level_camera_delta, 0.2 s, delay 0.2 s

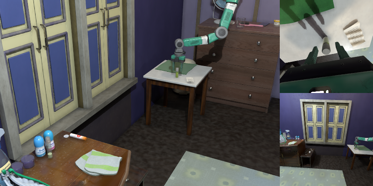R 322 897 2470, -2 100 -5, 89 0 -45, 58. Base. Camera 1470, 0 41 91, 100 0 0

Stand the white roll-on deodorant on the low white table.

R500497500500500500505 B500500500
